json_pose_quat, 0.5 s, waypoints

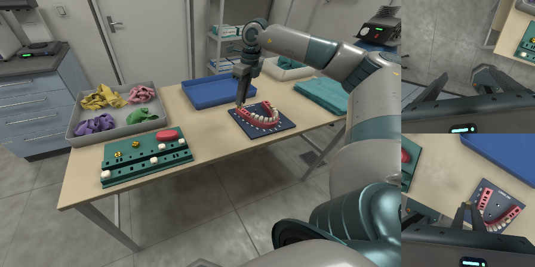R 578 -469 135, 0 1 -100, 26 -96 -1, 19. L 440 421 264, 0 0 -100, 33 -94 0, 128. Base. Head -28 44. Camera 127 -38 518, 64 -33 -69, -46 -89 0
{"right": {"position": [0.578, -0.469, 0.135], "rotation": [0.004, -0.991, -0.133, -0.002], "gripper": 0.019}, "left": {"position": [0.440, 0.421, 0.264], "rotation": [0.001, -0.986, -0.168, 0.002], "gripper": 0.128}, "base": [0.000, 0.000, 0.000], "head": [-0.481, 0.764]}

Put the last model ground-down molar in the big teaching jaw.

{"right": {"position": [0.579, -0.536, 0.108], "rotation": [-0.002, -0.998, -0.055, 0.001], "gripper": 0.000}, "left": {"position": [0.441, 0.422, 0.264], "rotation": [-0.002, -0.986, -0.165, 0.000]}, "base": [0.000, 0.000, 0.001], "head": [-0.480, 0.763]}
